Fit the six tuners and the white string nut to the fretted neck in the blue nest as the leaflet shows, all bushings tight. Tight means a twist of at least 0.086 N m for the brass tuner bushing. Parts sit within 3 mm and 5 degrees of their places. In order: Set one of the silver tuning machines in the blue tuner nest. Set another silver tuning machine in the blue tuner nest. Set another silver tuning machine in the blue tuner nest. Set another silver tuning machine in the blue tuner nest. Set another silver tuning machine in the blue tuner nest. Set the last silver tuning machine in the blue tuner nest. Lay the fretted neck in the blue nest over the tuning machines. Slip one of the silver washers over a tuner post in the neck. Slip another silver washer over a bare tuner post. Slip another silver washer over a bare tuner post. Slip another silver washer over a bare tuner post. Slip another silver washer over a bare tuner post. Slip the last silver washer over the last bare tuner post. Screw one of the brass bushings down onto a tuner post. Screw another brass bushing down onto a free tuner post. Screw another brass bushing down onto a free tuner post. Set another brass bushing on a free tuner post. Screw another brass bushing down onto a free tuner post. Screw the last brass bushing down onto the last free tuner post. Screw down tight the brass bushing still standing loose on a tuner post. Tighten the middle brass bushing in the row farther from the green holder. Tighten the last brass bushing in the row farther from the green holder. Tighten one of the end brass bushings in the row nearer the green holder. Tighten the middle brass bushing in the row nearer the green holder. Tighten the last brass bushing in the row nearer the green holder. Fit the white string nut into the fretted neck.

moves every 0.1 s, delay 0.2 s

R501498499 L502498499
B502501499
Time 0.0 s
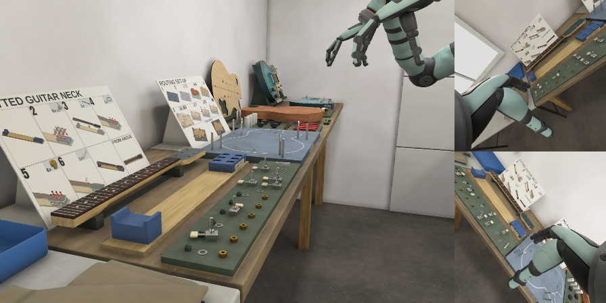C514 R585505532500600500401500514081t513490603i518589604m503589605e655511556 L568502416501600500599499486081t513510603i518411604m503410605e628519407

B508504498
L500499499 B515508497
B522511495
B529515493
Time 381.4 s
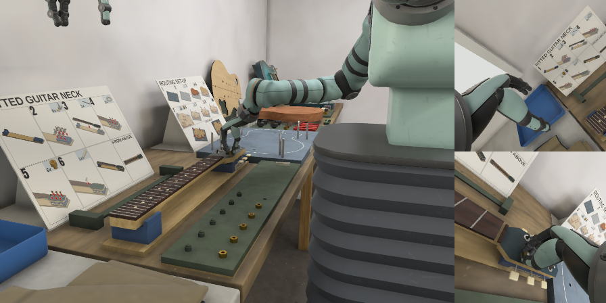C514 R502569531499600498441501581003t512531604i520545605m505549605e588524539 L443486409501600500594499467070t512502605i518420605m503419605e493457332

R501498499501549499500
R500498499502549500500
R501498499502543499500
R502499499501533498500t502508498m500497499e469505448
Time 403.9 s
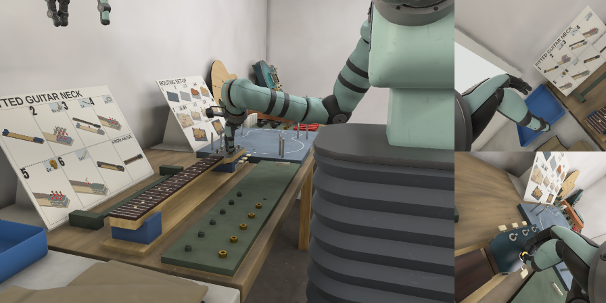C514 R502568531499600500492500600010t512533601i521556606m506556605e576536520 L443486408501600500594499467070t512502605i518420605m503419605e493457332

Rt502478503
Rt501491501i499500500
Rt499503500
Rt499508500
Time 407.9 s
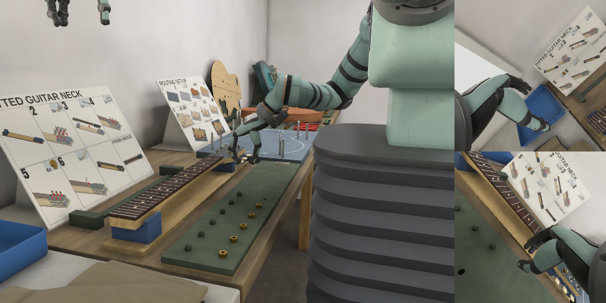C514 R511564482499600500401499517023t513521604i520557606m505557606e581525537 L443486408501600500594499467070t512502605i518420605m503419605e493457332

R506505478500483500500
R505505478499482500500
R505505478499482500500
R505504478499483500500
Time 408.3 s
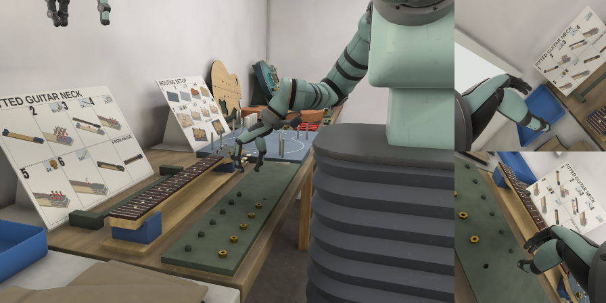C514 R513567472499600500401499490023t513521604i520557606m505557606e577524537 L443486408501600500594499467070t512502605i518420605m503419605e493457332

R505503478500483499500
R505503479500483499500
R505504479499483500500e485494499
R505505480499484500500
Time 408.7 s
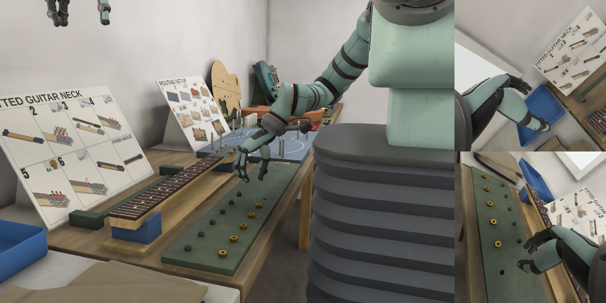C514 R515569462500600500407500464023t513521604i520557606m505557606e572523536 L443486408501600500594499467070t512502605i518420605m503419605e493457332

R505506483500485500500
R504507487500487500500
R502509492499490500500
R502510496499494500500
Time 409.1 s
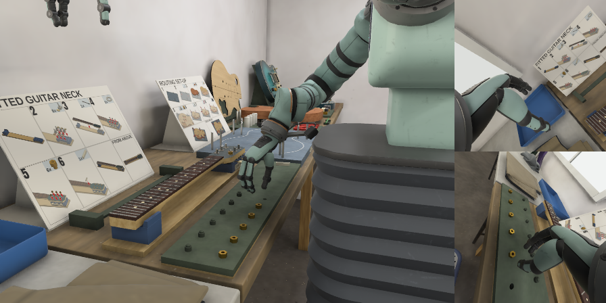C514 R517572454499600500418500442023t513521604i520557606m505557606e567521535 L443486408501600500594499467070t512502605i518420605m503419605e493457332

R502509499500496500500
R501506500500497500500
R501503500
hold
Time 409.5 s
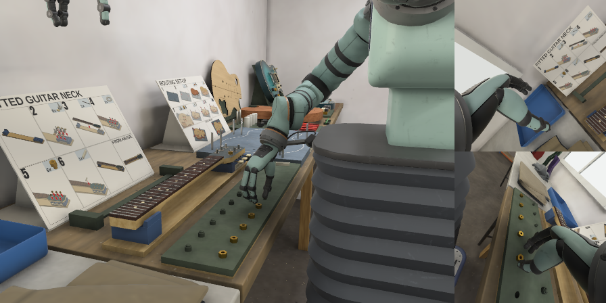C514 R517577452500600500424500435023t513521604i520557606m505557606e566521534 L443486408501600500594499467070t512502605i518420605m503419605e493457332

hold
hold
R501500501t500502500i500498500m500498500
R501501501t500506499i500496499m500496499
R501502500t500501500i500498500m500499500
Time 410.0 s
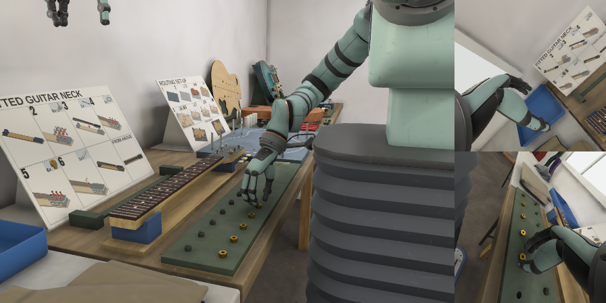C514 R517578452500600499425499434023t513521604i520557606m505557606e566521534 L443486408501600500594499467070t512502605i518420605m503419605e493457332

R501502500i501500500
R501503500i500501500m500501500
R502503500i500501500
R502501501
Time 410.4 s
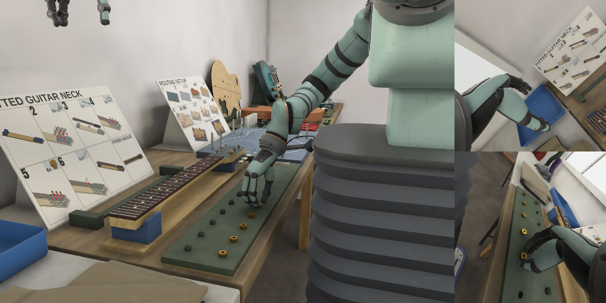C514 R517579452500600499424499434019t513523604i520555606m505555605e566522534 L443486408501600500594499467070t512502605i518420605m503419605e493457332

R501500501
R501500500
hold
Rt500503500i500497500m500497500
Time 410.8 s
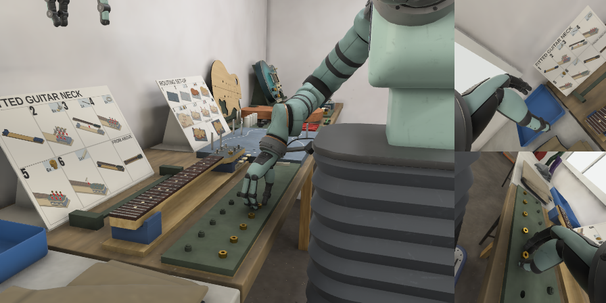C514 R517580452500600499424499434020t513523604i520555605m505556605e567522534 L443486408501600500594499467070t512502605i518420605m503419605e493457332

Rt500505500i500495500m500495500
Ri500494500
Rt500505500i500494500m500495500
Rt500504500i500494500m500495500
Rt500504500i500494500m500495500
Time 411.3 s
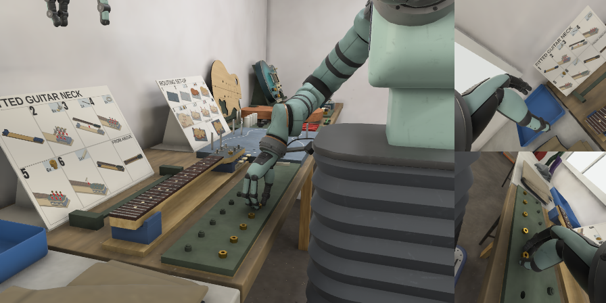C514 R517580452500600499424499434011t513527604i520551606m505551605e567522534 L443486408501600500594499467070t512502605i518420605m503419605e493457332

Rt500501499i500497499m500499499
Rt500505498i499497498m500498498
R502500501t501510497i499496498m500497498
R502498501i499495498m500496498
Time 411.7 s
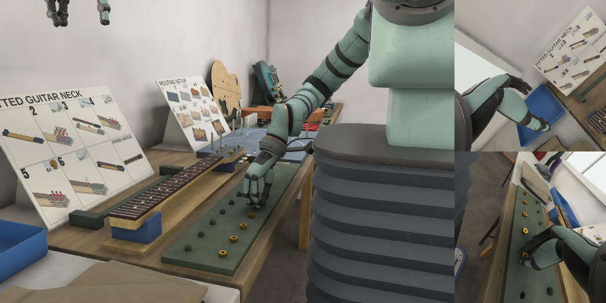C514 R517580452500600499424499434008t513527604i520548606m505549605e567522534 L443486408501600500594499467070t512502605i518420605m503419605e493457332

R501497501
R501496500m500495498
R501494500
R501493500
